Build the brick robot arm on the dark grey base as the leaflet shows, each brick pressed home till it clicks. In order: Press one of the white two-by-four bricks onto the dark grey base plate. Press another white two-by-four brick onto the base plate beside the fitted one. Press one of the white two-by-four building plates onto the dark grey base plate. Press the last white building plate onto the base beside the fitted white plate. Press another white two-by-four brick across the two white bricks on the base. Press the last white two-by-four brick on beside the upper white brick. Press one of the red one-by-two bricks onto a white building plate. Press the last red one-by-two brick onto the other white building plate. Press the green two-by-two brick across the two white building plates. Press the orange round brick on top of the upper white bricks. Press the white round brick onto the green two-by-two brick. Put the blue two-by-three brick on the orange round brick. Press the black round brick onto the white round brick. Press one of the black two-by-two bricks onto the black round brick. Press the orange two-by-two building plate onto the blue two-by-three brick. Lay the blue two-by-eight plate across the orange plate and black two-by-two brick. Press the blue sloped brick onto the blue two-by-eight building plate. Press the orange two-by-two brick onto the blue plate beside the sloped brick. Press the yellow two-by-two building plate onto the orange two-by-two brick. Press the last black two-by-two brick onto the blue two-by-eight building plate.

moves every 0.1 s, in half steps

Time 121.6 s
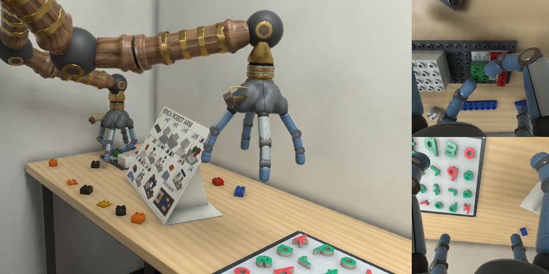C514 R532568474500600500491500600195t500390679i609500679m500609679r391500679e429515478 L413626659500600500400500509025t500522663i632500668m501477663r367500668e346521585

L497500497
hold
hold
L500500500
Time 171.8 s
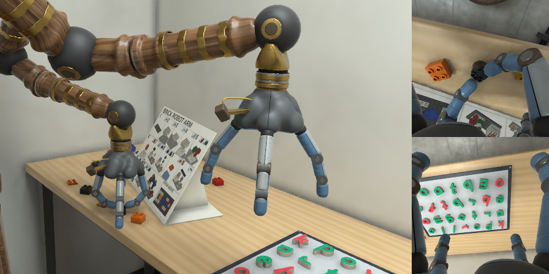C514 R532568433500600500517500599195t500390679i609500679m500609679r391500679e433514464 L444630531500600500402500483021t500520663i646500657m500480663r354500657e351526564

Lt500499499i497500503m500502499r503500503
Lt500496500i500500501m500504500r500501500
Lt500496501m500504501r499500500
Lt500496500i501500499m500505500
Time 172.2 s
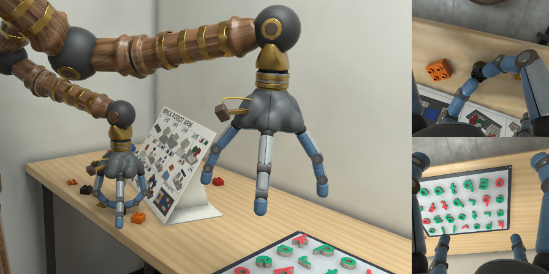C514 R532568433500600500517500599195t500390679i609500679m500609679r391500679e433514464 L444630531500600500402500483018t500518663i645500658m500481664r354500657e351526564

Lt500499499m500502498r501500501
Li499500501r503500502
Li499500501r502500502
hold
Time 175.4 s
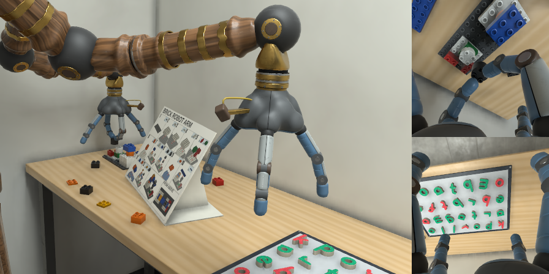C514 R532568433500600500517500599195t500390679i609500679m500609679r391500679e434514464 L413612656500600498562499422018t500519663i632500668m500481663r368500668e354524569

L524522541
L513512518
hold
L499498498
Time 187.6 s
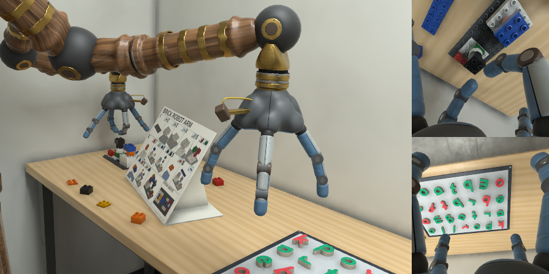C514 R532568433500600500517500599195t500390679i609500679m500609679r391500679e434514464 L414605656500600501561500421024t500522662i635500667m500479662r362500664e354523571

L465482409i509500493r493500494e449518430
L460494396r495500496e450520418
L459504392i505500495e457520411
L462512392r499500499e463516410
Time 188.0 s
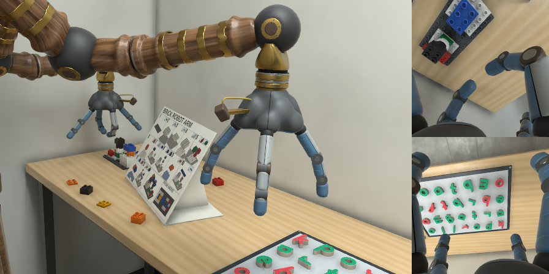C514 R531568433500600500517500599195t500390679i609500679m500609679r391500679e434514464 L406604635500600502561501421029t500524662i643500660m500476663r354500658e342528551

L460518393e463510410
L460522396r499500499e464504412
L460526396496502500500r499500499e464496415
L460530396496508500500e460484421
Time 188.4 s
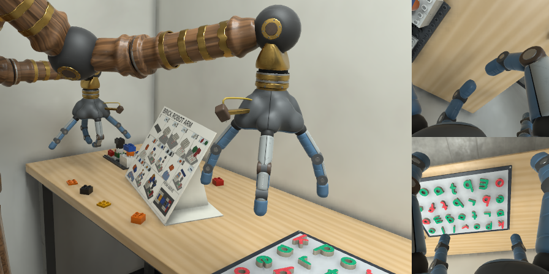C514 R532568433500600500517500599195t500390679i609500679m500609679r391500679e434514464 L398608612500600501561501421029t500524662i646500658m500476663r354500658e333529530

L461536398498514501500e457474428
L462542404498524501500e454466441
L467546413496534500500e458462460
L477544437497532499500e470470481
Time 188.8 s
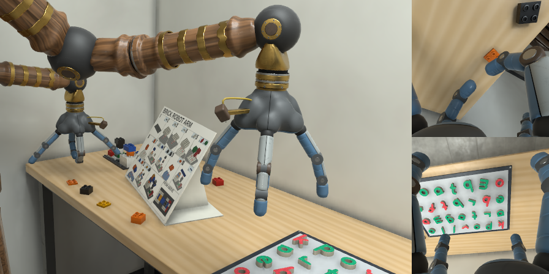C514 R532568433500600500517500599195t500390679i609500679m500609679r391500679e434514464 L391617591500600501545501411029t500524662i646500657m500476663r354500658e323521515

L484538465497524499500
L491522484497512499500
hold
hold
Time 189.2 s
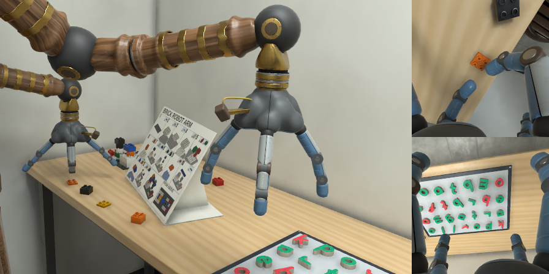C514 R532568433500600500517500599195t500390679i609500679m500609679r391500679e434514464 L389623586500600500535500406029t500525662i646500657m500476663r354500657e321519515

hold
L499522498
L499544498
L497546499
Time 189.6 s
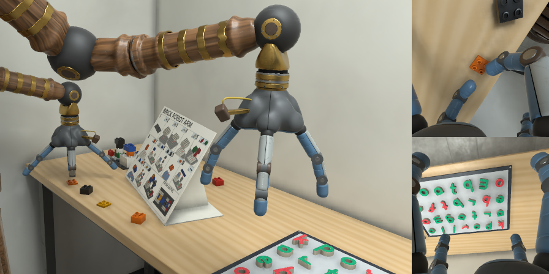C514 R532568433500600500517500599195t500390679i609500679m500609679r391500679e434514464 L389628586500600500536500407029t500525662i646500657m500476663r354500657e323521515

L497536499
L499520498
hold
hold
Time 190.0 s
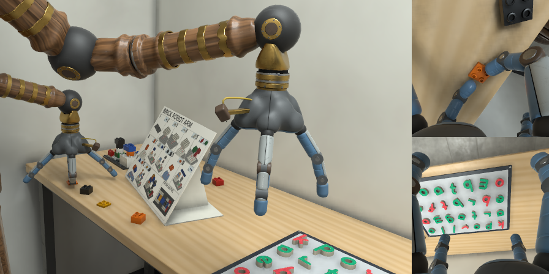C514 R532568433500600500517500599195t500390679i609500679m500609679r391500679e434514464 L389633586500600500535500406029t500525662i646500657m500476663r354500657e324523515

Lt500498500m500502500
L497500499t500492500m500508500
Lt500499500m500501500
Lt500499500i497500503m500502499r503500503
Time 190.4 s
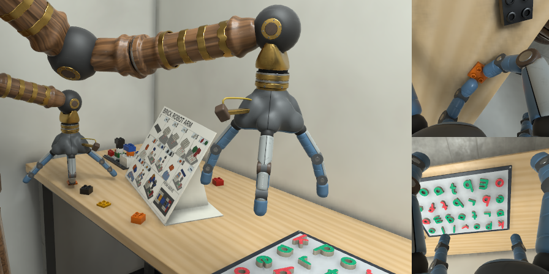C514 R532568433500600500517500599195t500390679i609500679m500609679r391500679e434514464 L389633586500600500536500407020t500520662i646500657m500480663r354500657e324523515

Lt500497500i501500500m500504500r499500500
hold
Lt500495500i501500499r499500499
Lt500499499i499500501m500502498r501500500
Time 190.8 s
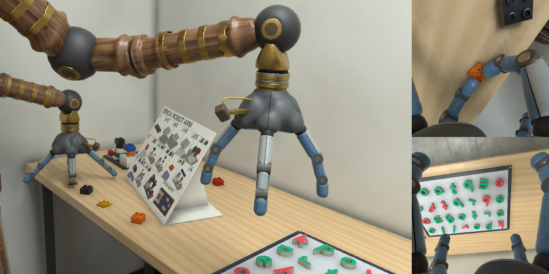C514 R532568433500600500517500599195t500390679i609500679m500609679r391500679e434514464 L389633586500600500536500407018t500519664i646500657m500481664r355500658e324523515

Li496500503r502500501
Li495500504r501500501
Lr499500499
Li497500502
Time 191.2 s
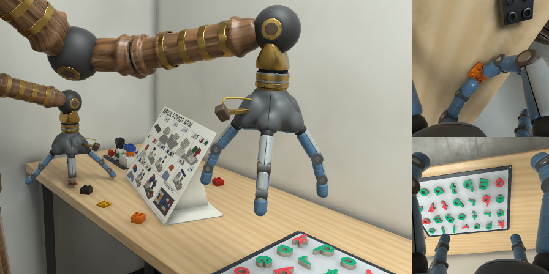C514 R532568433500600500517500599195t500390679i609500679m500609679r391500679e434514464 L389633587500600500536500407019t500519663i641500661m500481663r359500662e324523515

hold
L500494500i498500502r502500501
L504476507500496500500i497500502m500503498r504500503
L512456521500492500500i496500503r506500505
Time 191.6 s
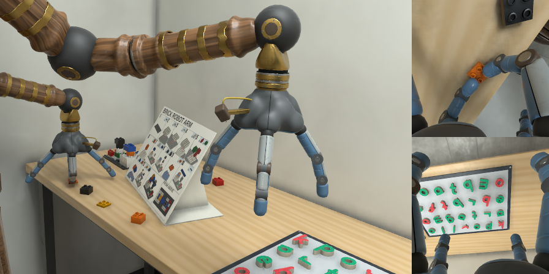C514 R532568433500600500517500599195t500390679i609500679m500609679r391500679e434514464 L390631587500600500537500407019t500519663i639500663m500481663r360500663e324523515

L531442544500488500500i496500503r505500504e517512532
L545436569500482500500i497500503r505500503e531524553
L556440583500482500500t500498498i497500502r503500502e549534567
L560448590500482500500e558536575
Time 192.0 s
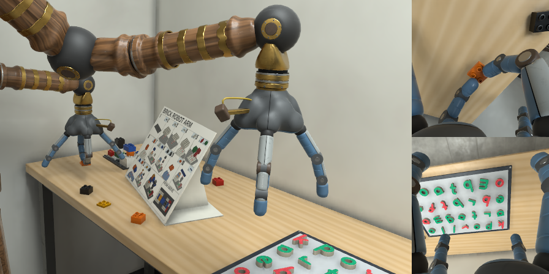C514 R532568433500600500517500599195t500390679i609500679m500609679r391500679e434514464 L399618601500600500547500412019t500519663i634500667m500481663r366500667e331527525

L562454593500484500500e562532582
L561460592501488502500e564526585
L561466587503492501500e568522580
L557472585e570518575
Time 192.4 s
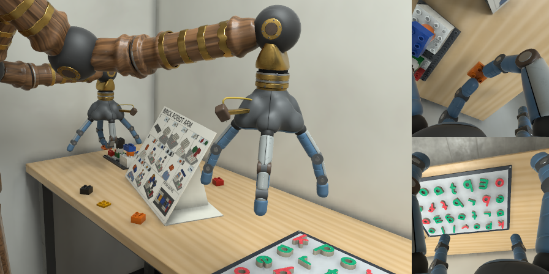C514 R532568433500600500517500599195t500390679i609500679m500609679r391500679e434514464 L413609622500600499556499417019t500519663i633500667m500481663r366500667e345533543

L554482584503498501500e561504580
L553490582e554490584
L547500572e545486573
L533516552
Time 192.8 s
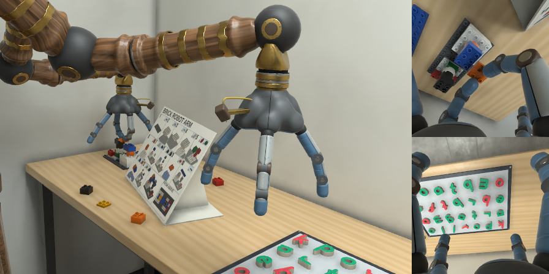C514 R532568433500600500517500599195t500390679i609500679m500609679r391500679e433514464 L425607640499600498557499418019t500519663i633500667m500481663r366500667e358532561

L518520531
hold
L496500500
hold
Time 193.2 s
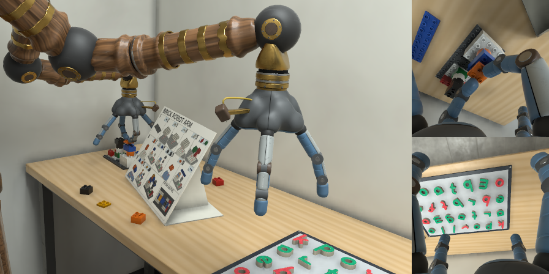C514 R532568433500600500517500599195t500390679i609500679m500609679r391500679e433514464 L428610644500600499557500418019t500519663i633500667m500481663r366500667e361532564

L497500499
L498500501502500499500
L497500502
L496500500
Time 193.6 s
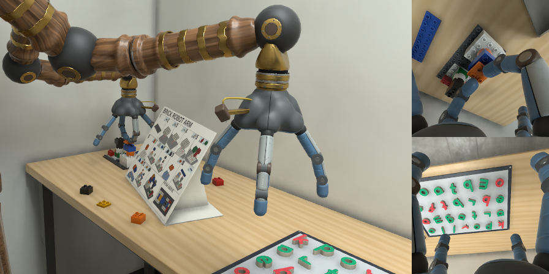C514 R532568433500600500517500599195t500390679i609500679m500609679r391500679e434514464 L428610644500600500557500418019t500519663i633500667m500481663r366500667e361532564

L496502500
L497504499
L499504498
L499504498
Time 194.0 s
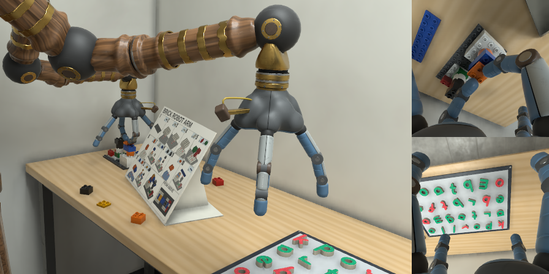C514 R532568433500600500517500599195t500390679i609500679m500609679r391500679e434514464 L428611644500600500557500418019t500519663i633500667m500481663r366500667e361532564

L497502499
L496500498
hold
L498504497
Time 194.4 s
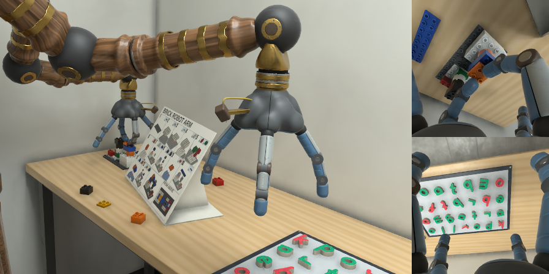C514 R532568433500600500517500599195t500390679i609500679m500609679r391500679e434514464 L428612644500600500557500418018t500519662i633500667m499481663r366500667e361532564

L499516498
L499520498
hold
hold
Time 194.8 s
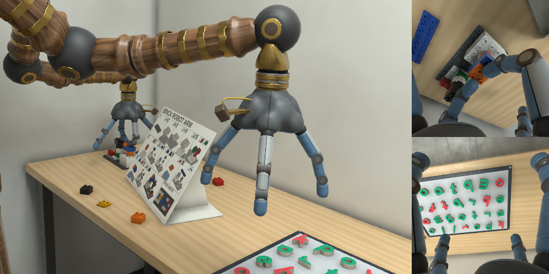C514 R532568433500600500517500599195t500390679i609500679m500609679r391500679e433514464 L428613644500600500557500418019t500519661i633500667m499481662r366500667e361533564

Lt500499501m502503499r501500501
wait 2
L496502498t500498500m502505498r500500499
L496492498t500497500m501505498
L499490498t500499500m500502499r499500500
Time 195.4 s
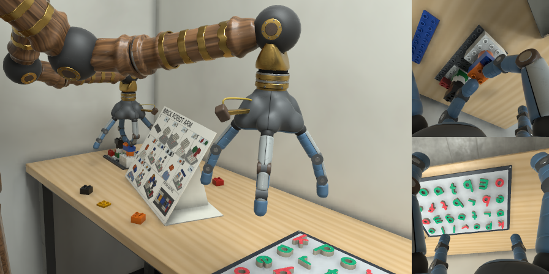C514 R532568433500600500517500599195t500390679i609500679m500609679r391500679e433514464 L428613644500600500557500418018t500519662i633500667m500481662r368500668e361533564

L499488498t500501499m500499499
L498482497t500502498m499498499
L497474499500502500500t500499499m500501500
L505466516500512500500t500505501i506500496m500495501r495500496
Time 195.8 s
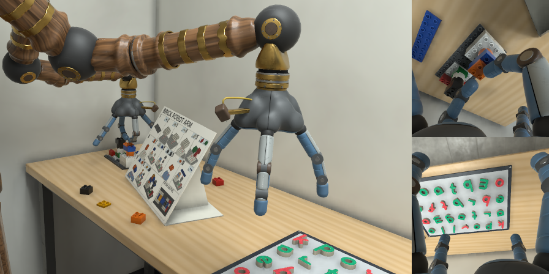C514 R532568433500600500517500599195t500390679i609500679m500609679r391500679e434514464 L428609644500600500556500417020t500520661i633500667m499480661r366500668e360532564

L514464536500526500500t500509501i510500493m501490501r495500496
L526470564500542500500t500509501i510500493r495500496
L536478588500554500500i507500494r495500496
L541502597500556500500t500502501
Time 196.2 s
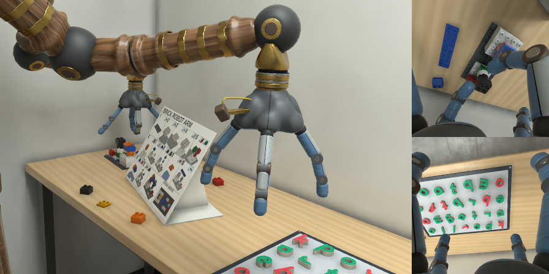C514 R532568433500600500517500599195t500390679i609500679m500609679r391500679e434514464 L433603658499600500529500404038t500529662i644500659m500471662r363500666e365521581

L540528592501554497500i502500498r495500496
L531558572502544496500i503500497r495500496
L520576549503532498500i503500497r495500496
L509570523504518500500i505500496r495500495
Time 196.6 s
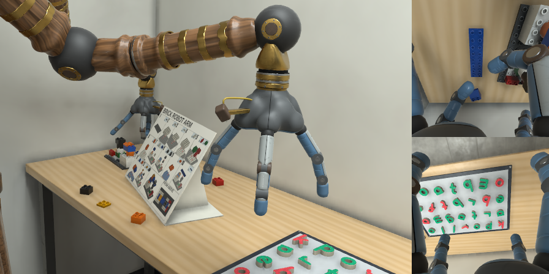C514 R532568433500600500517500599195t500390679i609500679m500609679r391500679e433514464 L441615675500600498495498400040t500530663i641500662m500470663r358500661e382514595

L500552507504508500500i505500496
L495528499r496500496
hold
Lr495500496
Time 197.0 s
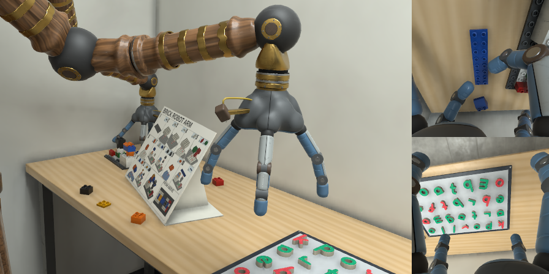C514 R532568433500600500517500599195t500390679i609500679m500609679r391500679e433515464 L441623676500600500492500400040t500530663i646500658m500470663r358500661e386515595

Lr495500496
hold
Lr499500499
L499510498r499500499
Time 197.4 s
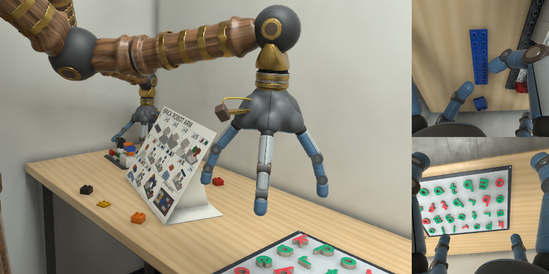C514 R532568433500600500517500599195t500390679i609500679m500609679r391500679e433514464 L441623676500600500492500400040t500530663i646500658m500470663r355500659e386515595

L498532497
L500544496
L499542498
L499528498
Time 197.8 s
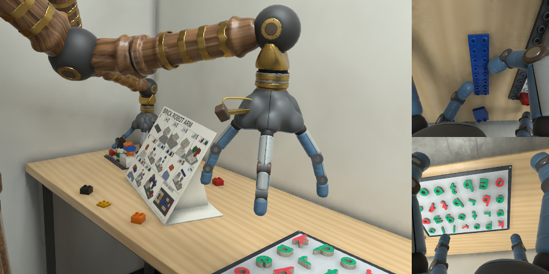C514 R532568433500600500517500599195t500390679i609500679m500609679r391500679e433514464 L442632676500600500492500400040t500530663i646500658m500470663r355500659e392516595

L498510497
hold
hold
Lt500494500m500505501
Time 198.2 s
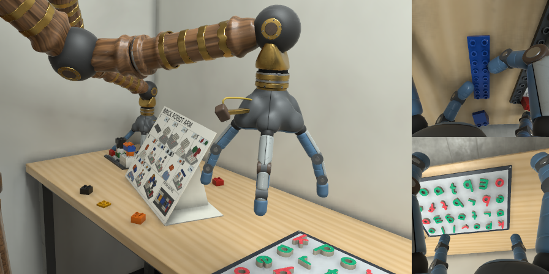C514 R532568433500600500517500599195t500390679i609500679m500609679r391500679e433514464 L442633676500600500492500400040t500530663i646500658m500470663r355500659e393517595

Lt500488500m500511501
Lt500488500m500512500
Lt500495500m500506499
Lt500499498i498500502m500503497r500500499
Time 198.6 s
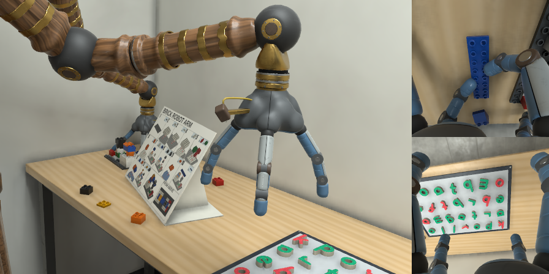C514 R532568433500600500517500599195t500390679i609500679m500609679r391500679e433514464 L442633676500600500492500400025t500521665i646500658m500477665r355500659e393516595

Li497500503r501500501
Lr501500501
Li498500502m500502498
hold
hold
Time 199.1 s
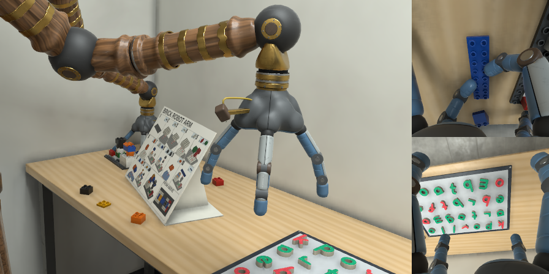C514 R532568433500600500517500599195t500390679i609500679m500609679r391500679e433514464 L442633676500600500492500400025t500522663i643500661m500477663r357500661e393517595

hold
hold
L498496497
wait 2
L497474495i499500500r501500501
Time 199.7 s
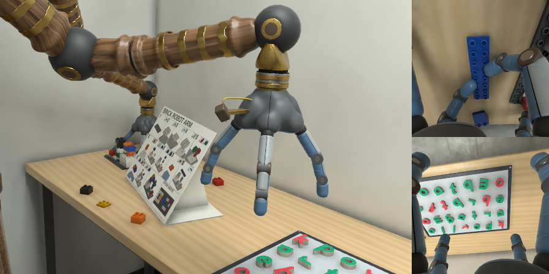C514 R532568433500600500517500599195t500390679i609500679m500609679r391500679e433514464 L442633676500600500492500400025t500522663i643500661m500477663r357500661e393517595

L494446494500502500500t500498498i498500501m500503499r502500501
L485420486i498500501r503500502
L473406474499504498500i501500499r502500502
L457408458499506498500i503500498r506500504
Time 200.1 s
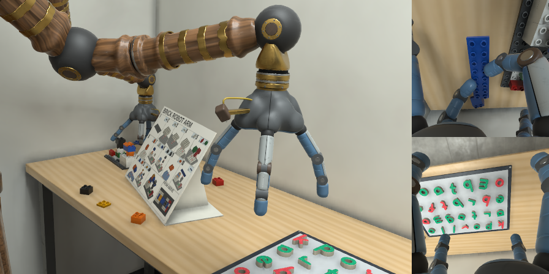C514 R532568433500600500517500599195t500390679i609500679m500609679r391500679e433514464 L439617673500600501490501401025t500521663i635500667m500477664r360500663e378515592

L442424441497506499500
L432452428497506499500
L430478425496508500500m500504498r502500502
L444500440496508500500
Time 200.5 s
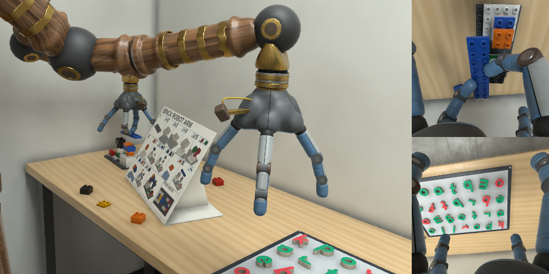C514 R531568433500600500517500599195t500390679i609500679m500609679r391500679e434514464 L425606658500600501485501401025t500522663i638500665m500477664r366500667e357517580

L462514462
L482512481498502501500
Lt500498499r499500499
hold
